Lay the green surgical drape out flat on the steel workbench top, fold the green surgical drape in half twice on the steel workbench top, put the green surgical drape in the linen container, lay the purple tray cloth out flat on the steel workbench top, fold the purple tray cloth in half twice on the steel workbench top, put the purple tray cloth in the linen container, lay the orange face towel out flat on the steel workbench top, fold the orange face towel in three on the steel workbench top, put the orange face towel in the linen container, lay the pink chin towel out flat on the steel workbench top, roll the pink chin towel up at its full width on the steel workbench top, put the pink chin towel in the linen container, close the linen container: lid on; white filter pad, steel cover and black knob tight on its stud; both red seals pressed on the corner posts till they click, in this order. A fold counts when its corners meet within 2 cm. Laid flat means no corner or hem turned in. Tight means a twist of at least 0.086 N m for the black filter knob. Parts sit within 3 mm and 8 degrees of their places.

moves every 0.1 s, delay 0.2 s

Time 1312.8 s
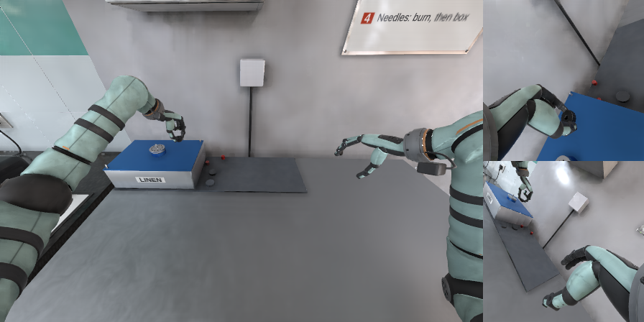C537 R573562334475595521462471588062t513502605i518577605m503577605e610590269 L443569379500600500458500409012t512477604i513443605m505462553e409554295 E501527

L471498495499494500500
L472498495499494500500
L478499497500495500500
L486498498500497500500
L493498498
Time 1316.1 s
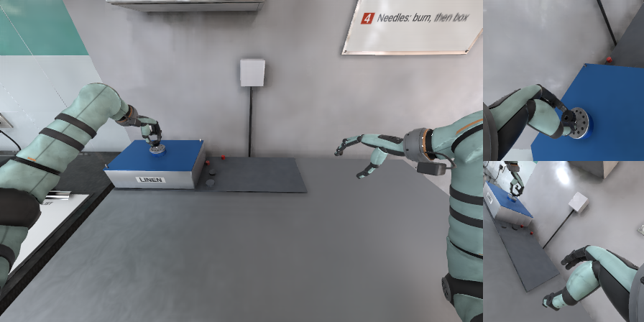C537 R573562334475595521462471588062t513502605i518577605m503577605e610590269 L423572377500600500473500404012t512477604i513443605m505462553e400556289 E501527

L500501499
L499501499
L500501499
L500501499
L500502498
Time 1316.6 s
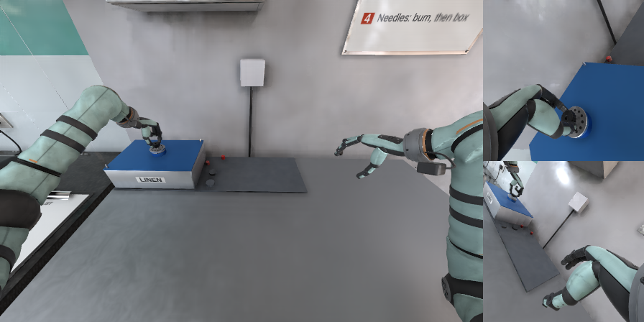C537 R573562334475595521462471588062t513502605i518577605m503577605e610590269 L423574377500600500473500404012t512477604i513444605m505462553e400557288 E501527

L500499499
hold
L500499499
hold
hold
hold
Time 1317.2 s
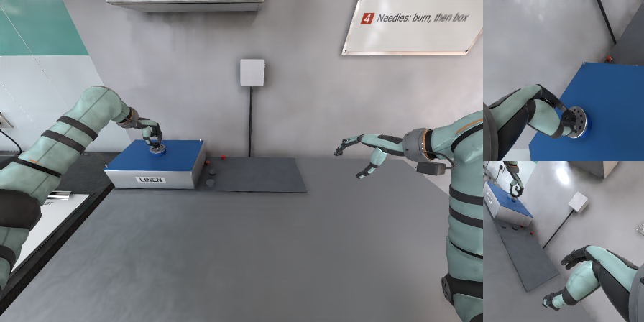C537 R573562334475595521462471588062t513502605i518577605m503577605e610590269 L423574377500600500473500404012t512477604i512443605m505462553e400557288 E501527

hold
Lt500498499i500502499m500500501
Lt500505500i500495500m500500502
Lm500500503
Lt501503500
Li499498500m500500502
hold
Lt501499500i499502500m500500501
Lt501495500i501506500m500500501
Lt501489499i502511499
Lt501487498i502513498m500500501
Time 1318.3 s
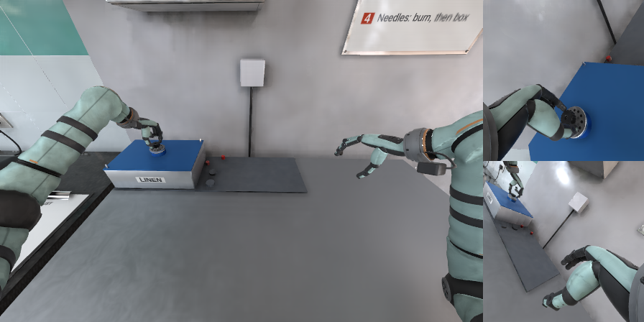C537 R573562334475595521462471588062t513502605i518577605m503577605e610590269 L423574377500600500473500404018t513481604i512439605m505462556e400557288 E501527

Lt498489498
Lt497490498m500500501
Lt496489497i503510497
Lt496489497i504511497
Lt496487498i505511497
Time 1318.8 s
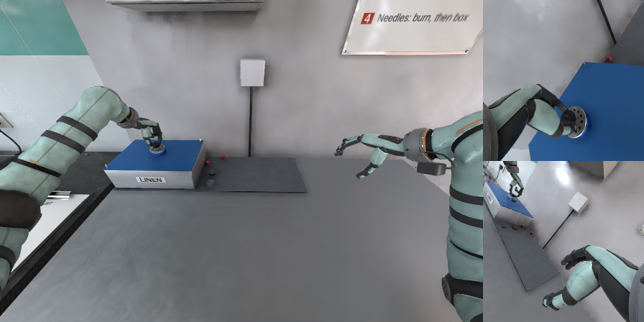C537 R573562334475595521462471588062t513502605i518577605m503577605e610590269 L423574377500600500473500404012t512477605i513444605m505463557e400557288 E501527

Lt496486498i504512497
Lt497485498i503512497
Lt499485498i502512497
Lm500500501
Lt497497500i504501500
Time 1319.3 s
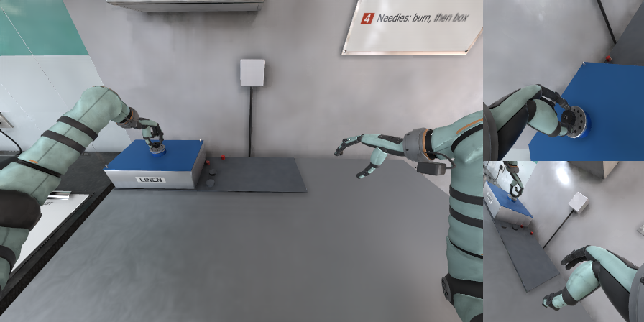C537 R573562334475595521462471588062t513502605i518577605m503577605e610590270 L423574377500600500473500404009t503476605i521447605m505463558e400557288 E501527

Lt496500499i505498500
Lt497501500i504496500
Lt502504500i499494500
Lt509507500i491492500
L500498498t515507500i486493500
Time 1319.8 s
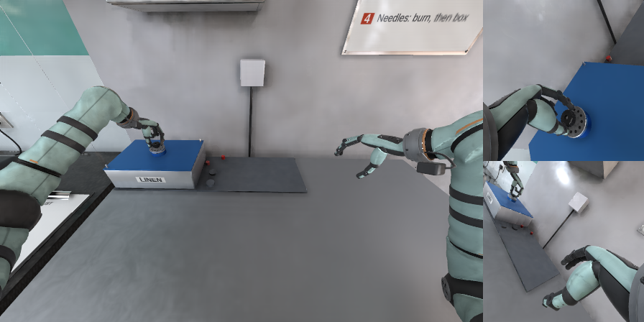C537 R573562334475595521462471588062t513502605i518577605m503577605e610590269 L423574377500600500473500404007t497474604i527448605m505463559e400557288 E501527

Lt514504499i487496500
Lt509498499i492502500
Lt504492499i498508499
Lt502488498i501512498
Lt499489498i502511498
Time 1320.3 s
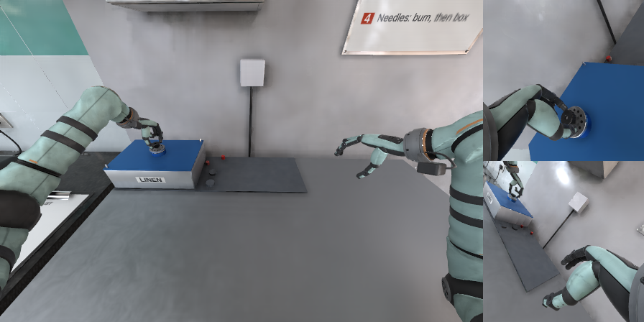C537 R573562334475595521462471588062t513502605i518577605m503577605e610590269 L423574377500600500473500404015t513480604i512441605m505463559e399557288 E501527

Lt498490498
Lt497489498i502510498
Lt496489498i503511497
Lt496488498i504511497
Lt496487498i505512497
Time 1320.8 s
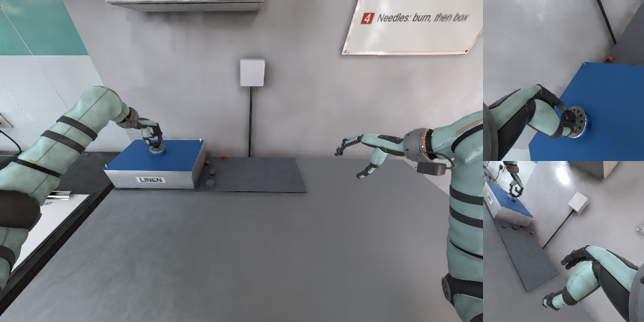C537 R573562334475595521462471588062t513502605i518577605m503577605e610590269 L423574377500600500473500404012t510478605i514444605m505463559e399557288 E501527

Lt497485498i504512497
Li503512497
Lt500485498i500511497
Lt496496499i503502500
Lt495499499i504499500
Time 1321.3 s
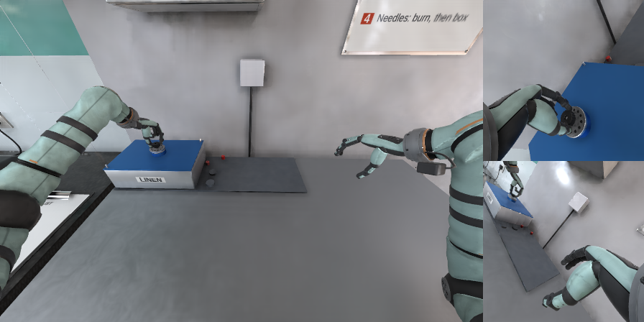C537 R573562334475595521462471588062t513502605i518577605m503577605e610590270 L423574377500600500473500404006t502474605i523449605m505463559e399557288 E501527

Lt496500499i505497500
Lt499503500i501495500
Lt506506500i494492500
Lt513507500i487492500
Lt516506500i486494500
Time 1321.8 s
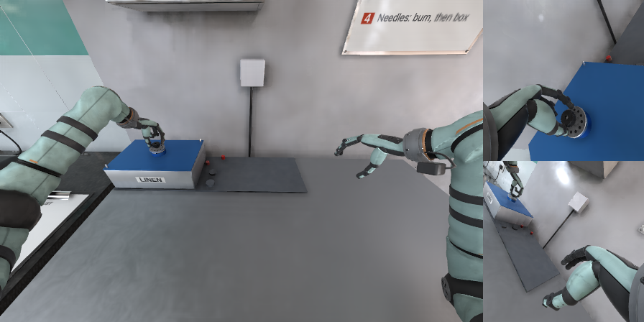C537 R573562334475595521462471588062t513502605i518577605m503577605e610590269 L423574377500600500473500404008t497475604i527446605m505463559e400557288 E501527

Lt512501500i491500500
Lt506495499i496506499
Lt502489498i500512498
Lt500488498i501512498
Lt498490498
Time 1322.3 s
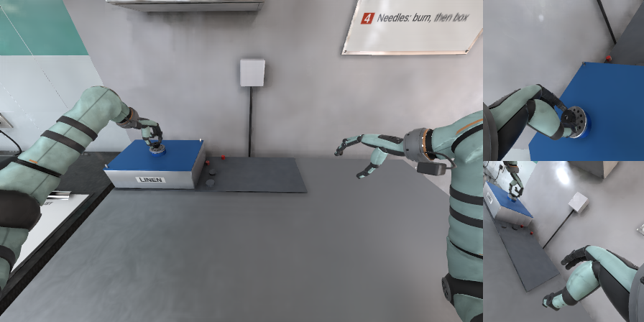C537 R573562334475595521462471588062t513502605i518577605m503577605e610590269 L423574377500600500473500404014t513478604i513442605m505463559e399557288 E501527

Lt497490498i502510498
Lt496490498i503511497
Lt496489498i505511497
Lt496488498i505512497
Lt496486498i504512497
Lt497486498i503512497
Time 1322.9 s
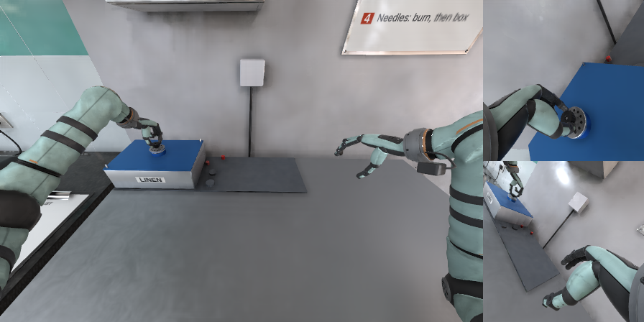C537 R573562334475595521462471588062t513502605i518577605m503577605e610590269 L423574377500600500473500404011t509477605i515444605m505463559e399557288 E501527

Lt499485498i501512497
hold
Lt496498500i504500501
Lt495500499i505497500
Lt496502500i503496500
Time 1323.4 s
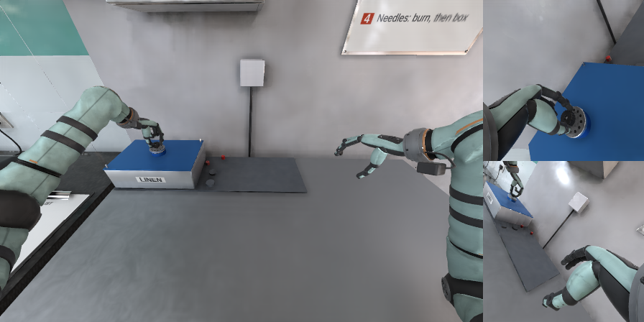C537 R573562334475595521462471588062t513502605i518577605m503577605e610590270 L423574377500600500473500404005t500473605i524450605m505463559e399557289 E501527

Lt503505500i497493500
Lt511507500i490492500
Lt516507500i486493500
Lt513503499i488497500
Lt508498499i494503500
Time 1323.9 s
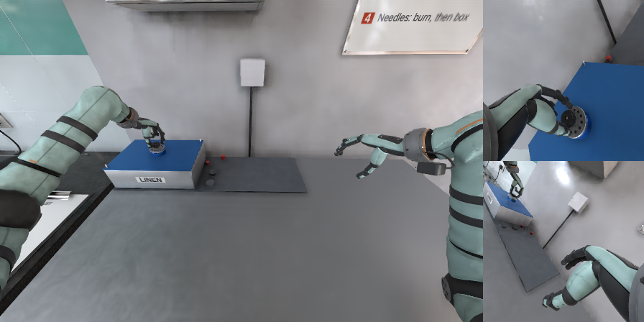C537 R573562334475595521462471588062t513502605i518577605m503577605e610590269 L423574377500600500473500404014t503478605i521441605m505463559e400557288 E501527

Lt503491499i499510499
Lt501488498i501513498
Lt498490498
Lt497490498
Lt497490498i503511497
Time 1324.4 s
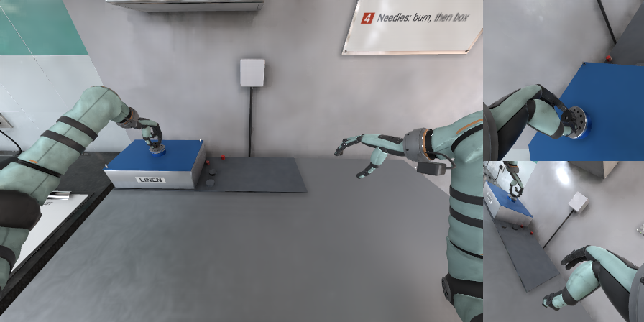C537 R573562334475595521462471588062t513502605i518577605m503577605e610590269 L423574377500600500473500404012t513477605i513443605m505463559e399557288 E501527

Lt496489498i504511497
Lt496488498i505512497
Lt496487498i505512497
Lt497486498i504512497
Lt498485498i502512497
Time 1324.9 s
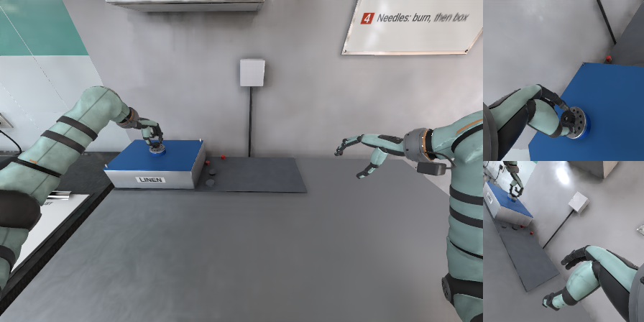C537 R573562334475595521462471588062t513502605i518577605m503577605e610590269 L423574377500600500473500404010t508477605i518445605m505463559e399557288 E501527

hold
Lt496496499i503500500
Lt494499499i504497500
Lt495500499i504496500
Lt500503500i500494500
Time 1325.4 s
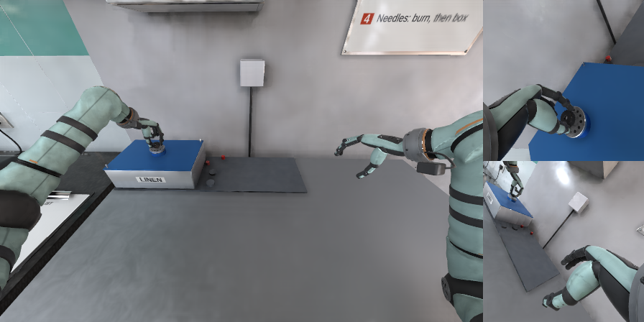C537 R573562334475595521462471588062t513502605i518577605m503577605e610590270 L423574377500600500473500404006t499474605i526449605m505463559e399557289 E501527

Lt508506500i493492500
Lt514507500i486493500
Lt515506500i486495500
Lt510500500i491501500
Lt505493499i497507499
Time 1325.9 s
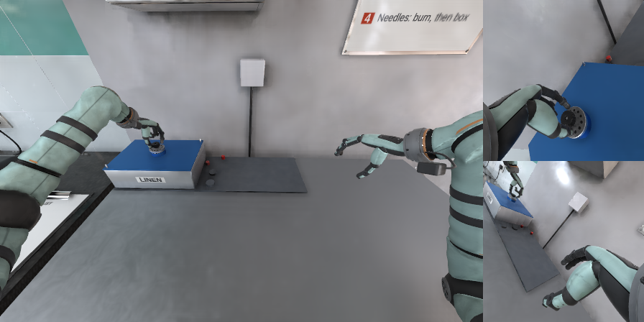C537 R573562334475595521462471588062t513502605i518577605m503577605e610590269 L423574377500600500473500404017t508480605i516439605m505463559e399557288 E501527

Lt502488498i501512498
Lt499489498i502512498
Lt498490498
Lt497490498i502511498
Lt496489497i503511497
Lt496488498i504511497
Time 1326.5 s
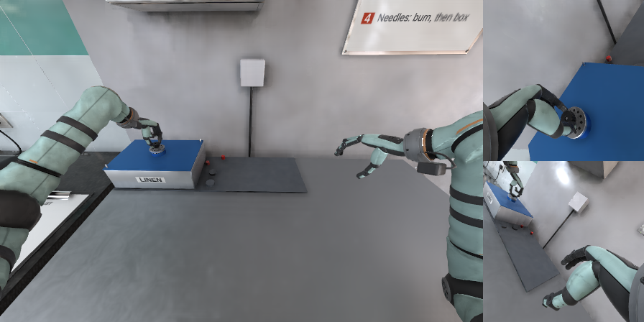C537 R573562334475595521462471588062t513502605i518577605m503577605e610590269 L423574377500600500473500404012t512477605i513443605m505463559e399557288 E501527

Lt496487498i505512497
Lt497486498i504512497
Lt498485498i503512497
Li501512497
Lt497496500i504502500
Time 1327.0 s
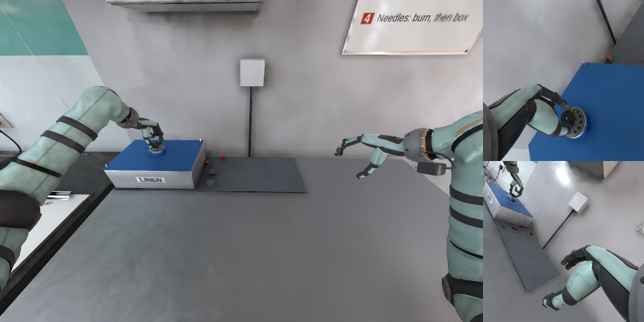C537 R573562334475595521462471588062t513502605i518577605m503577605e610590269 L423574377500600500473500404009t504476605i520446605m505463559e399557288 E501527

Lt496498499i504499500
Lt496500499i505497500
Lt499502500i502496500
Lt505506500i496493500
Lt512507500i488492500
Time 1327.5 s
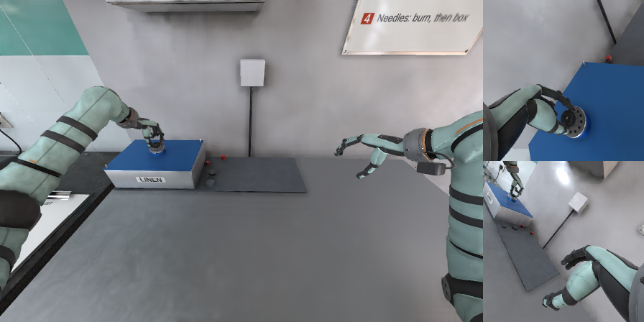C537 R573562334475595521462471588062t513502605i518577605m503577605e610590269 L423574377500600500473500404006t497474604i527448605m505463559e400557288 E501527

Lt516506500i485494500
Lt512502500i489498500
Lt507496499i495505499
Lt503490498i500511498
Lt501488498i501513498
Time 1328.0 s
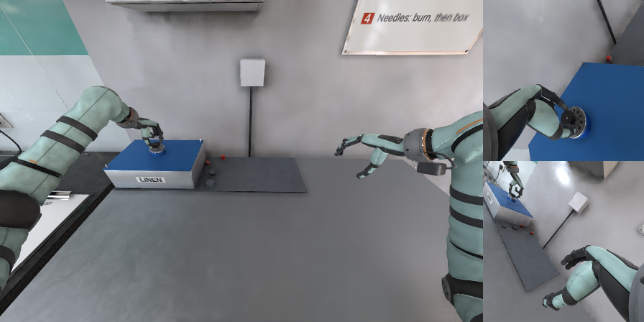C537 R573562334475595521462471588062t513502605i518577605m503577605e610590269 L423574377500600500473500404017t511481605i514439605m505463559e400557288 E501527

Lt498490498
Li502510498
Lt496490498i503510498
Lt496489498i504511497
Lt496488498i505511497
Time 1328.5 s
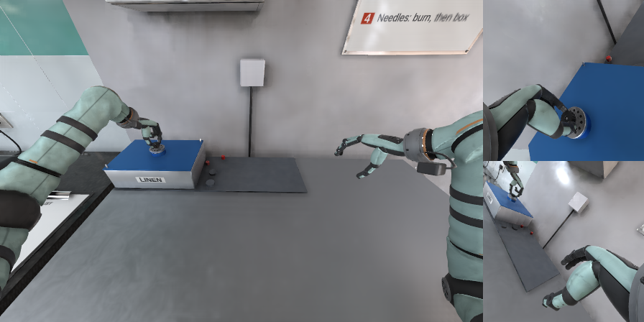C537 R573562334475595521462471588062t513502605i518577605m503577605e610590269 L423574377500600500473500404012t512477604i513443605m505463559e399557288 E501527

Lt497486498i505512497
Lt498485498i504512497
L500499499t499485498i502512497
hold
Lt496497500i503500500
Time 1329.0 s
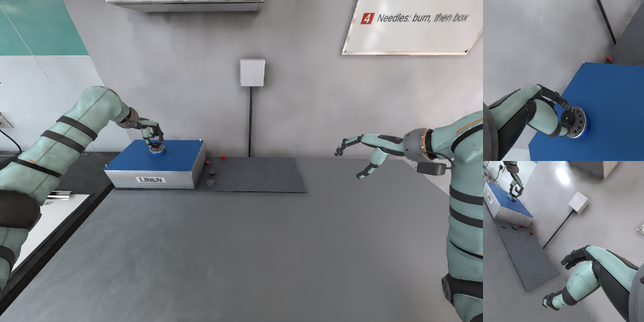C537 R573562334475595521462471588062t513502605i518577605m503577605e610590270 L423574377500600500473500404008t503476605i521447605m505463559e399557288 E501527

Lt496500500i505497501
Lt497501500i504496501
Lt503504500i499493500
Lt510507500i491492500
Lt515507500i485493500
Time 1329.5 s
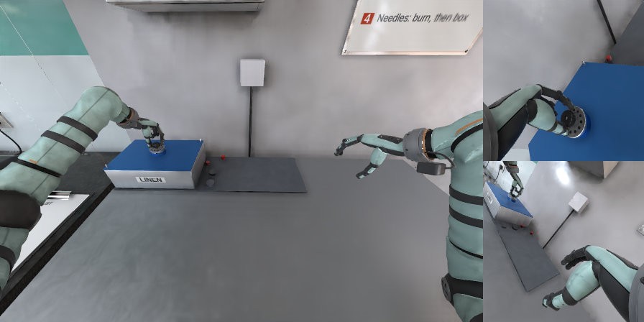C537 R573562334475595521462471588062t513502605i518577605m503577605e610590269 L423574377500600500473500404007t496475604i528447605m505463559e400557288 E501527

Lt515504500i487496500
Lt509499499i492502499
Lt504492499i498508499
Lt501488498i501512498
Lt499489498i502511498
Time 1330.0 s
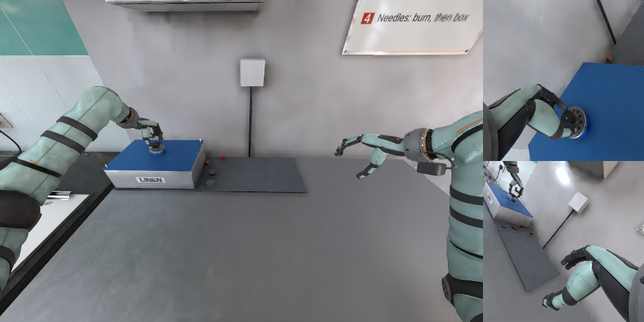C537 R573562334475595521462471588062t513502605i518577605m503577605e610590269 L423574377500600500473500404016t512480605i513440605m505463559e399557288 E501527

Lt498490498
Lt497490498i503510498
Lt497489497i504511497
Lt496488497i504511497
Lt496486498i504511497
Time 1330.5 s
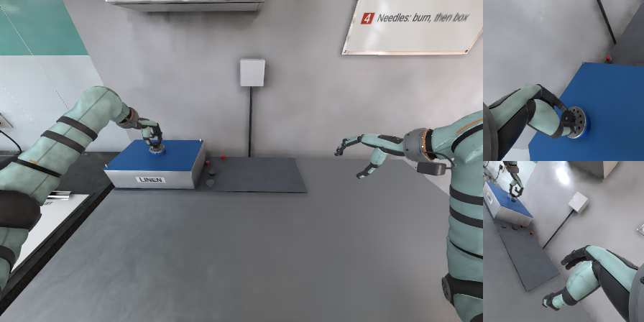C537 R573562334475595521462471588062t513502605i518577605m503577605e610590269 L423574377500600500473500404012t511478605i514444605m505463559e399557288 E501527

Lt497486498i504511497
Lt498485498i502511497
Lt500485498i501511497
Lt496496500i503501501
Lt496499500i505498501
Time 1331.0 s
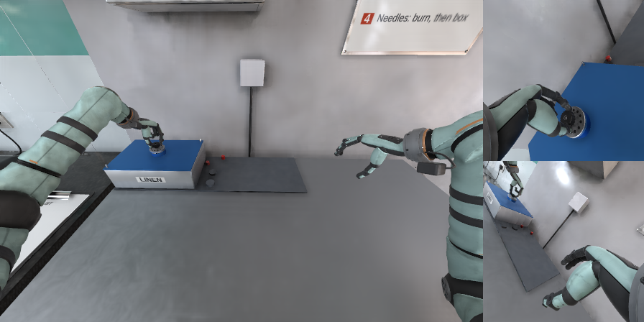C537 R573562334475595521462471588062t513502605i518577605m503577605e610590270 L423574377500600500473500404006t502475605i522449605m505463559e399557288 E501527

Lt496500499i505496500
Lt499502500i501494500
L500499499t506505500i494492500
Lt513507500i487492500
Lt516506500i486494500
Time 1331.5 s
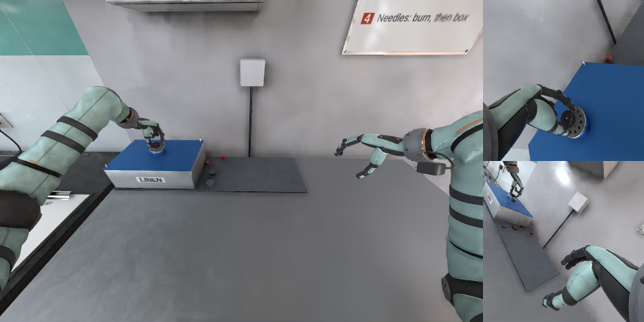C537 R573562334475595521462471588062t513502605i518577605m503577605e610590269 L423574377500600500473500404008t496475605i528447605m505463559e400557288 E501527

Lt511501499i490500500
Lt506494498i496506499
Lt502489498i500512498
Lt501488498i501512498
Lt498490498
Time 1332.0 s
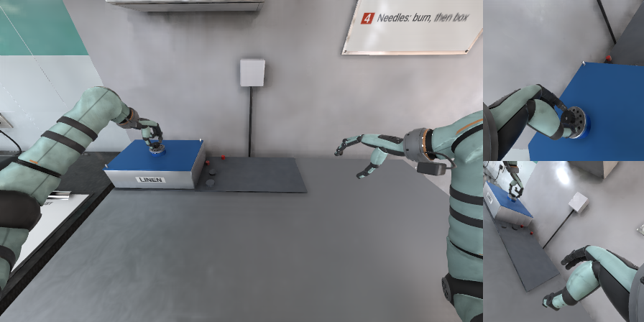C537 R573562334475595521462471588062t513502605i518577605m503577605e610590269 L423574377500600500473500404015t513479604i512441605m505463559e399557288 E501527

Lt497490498i502510498
Lt496490498i503510497
Lt496489498i505511497
Lt496487498i505511497
Lt496486498i504511497
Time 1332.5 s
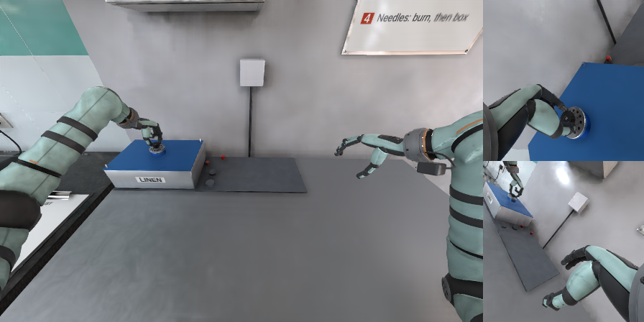C537 R573562334475595521462471588062t513502605i518577605m503577605e610590269 L423574377500600500473500404011t509477605i515445605m505463559e399557288 E501527

Lt497485498i503511497
Li502512497
Lt501486498
Lt496498499i504500500
Lt495500499i505496500
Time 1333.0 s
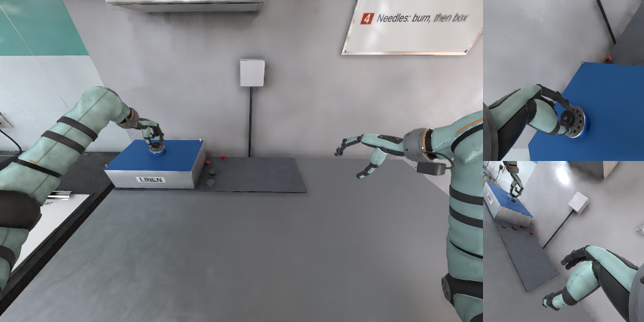C537 R573562334475595521462471588062t513502605i518577605m503577605e610590270 L423574377500600500473500404005t501474605i523450605m505463559e399557289 E501527

Lt497502500i503495501
Lt502505500i497492500
Lt511507500i490492500
Lt515507500i485493500
Lt513503499i488497500
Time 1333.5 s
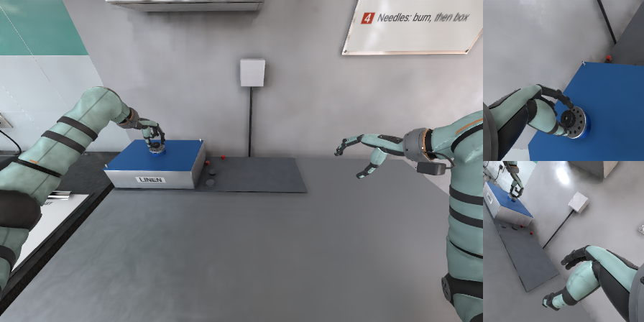C537 R573562334475595521462471588062t513502605i518577605m503577605e610590269 L423574377500600500473500404012t500477605i524443605m505463559e400557288 E501527

Lt508497499i493503500
Lt504491499i499510499
Lt501488498i501513498
Lt499490499i502512498
Lt498490498
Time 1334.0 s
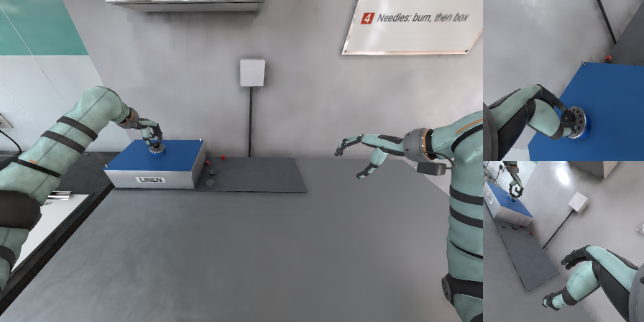C537 R573562334475595521462471588062t513502605i518577605m503577605e610590269 L423574377500600500473500404012t513478604i512442605m505463559e399557288 E501527

Lt497490498i503511497
Lt496489498i504511497
Lt496488498i505511497
Lt496487498i505512497
Lt496486498
Lt498486498i502512497
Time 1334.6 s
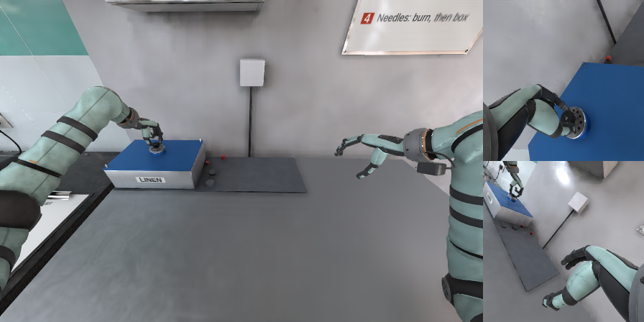C537 R573562334475595521462471588062t513502605i518577605m503577605e610590269 L423574377500600500473500404010t508477605i518445605m505463559e399557288 E501527

Lt500486498
Lt496496499i504501500
Lt495499499i505497500
Lt495500499i504496500
Lt500503500i500494500
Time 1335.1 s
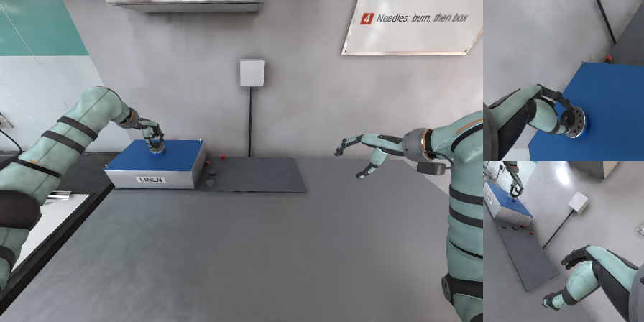C537 R573562334475595521462471588062t513502605i518577605m503577605e610590270 L423574377500600500473500404005t501474605i524450605m505463559e399557289 E501527

Lt507506500i492492500
Lt514507500i486492500
Lt515506500i486495500
Lt511500500i492501500
Lt505493499i497507499
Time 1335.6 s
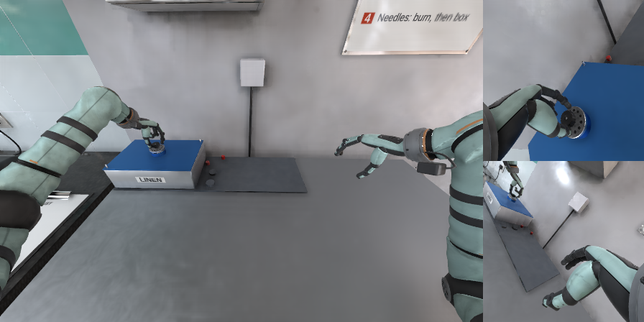C537 R573562334475595521462471588062t513502605i518577605m503577605e610590269 L423574377500600500473500404016t506480605i518440605m505463559e399557288 E501527

Lt502488498i501512498
Lt498489498i501512498
hold
hold
Lt498490498i502510498
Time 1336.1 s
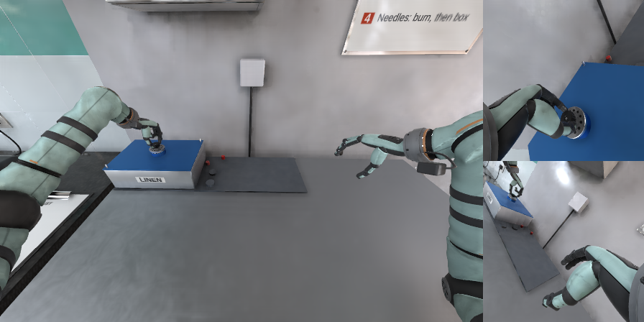C537 R573562334475595521462471588062t513502605i518577605m503577605e610590269 L423574377500600500473500404012t512477604i513443605m505463559e399557288 E501527

Lt498490498
Lt497490497i503511497
Lt497489497i503511497
Li503511497
Lt498489498
Lt498499500i502500500
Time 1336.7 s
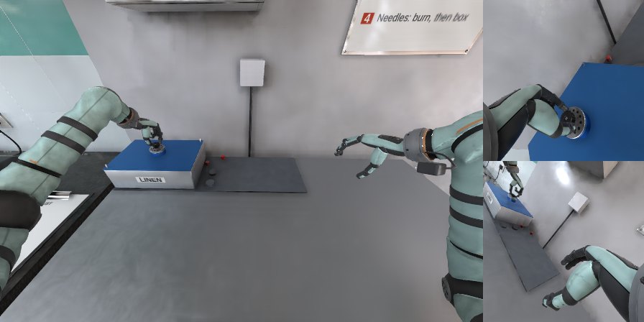C537 R573562334475595521462471588062t513502605i518577605m503577605e610590269 L423574377500600500473500404011t509477604i516444605m505463559e399557288 E501527

Lt498502500i502498500
Lt498504500i502496500
Lt499503500i500496500
Lt502503500i497497500
Lt506502500i494498500
